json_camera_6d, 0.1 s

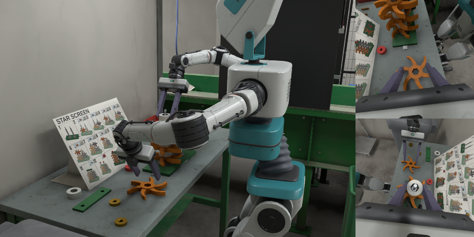R -53 -13 1485, -24 93 -28, -91 -12 40, 51. L -113 209 1309, 22 65 73, 92 11 -38, 76. Base. Camera 630, 1 -96 -27
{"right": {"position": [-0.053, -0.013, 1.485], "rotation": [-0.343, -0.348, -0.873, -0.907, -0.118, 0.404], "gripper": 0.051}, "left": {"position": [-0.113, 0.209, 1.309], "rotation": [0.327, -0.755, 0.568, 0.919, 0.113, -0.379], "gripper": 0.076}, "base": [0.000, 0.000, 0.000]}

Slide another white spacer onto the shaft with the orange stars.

{"right": {"position": [-0.053, 0.004, 1.490], "rotation": [-0.342, -0.348, -0.873, -0.907, -0.119, 0.403], "gripper": 0.041}, "left": {"position": [-0.113, 0.209, 1.310], "rotation": [0.327, -0.755, 0.568, 0.918, 0.113, -0.379], "gripper": 0.076}, "base": [0.000, 0.000, 0.000]}
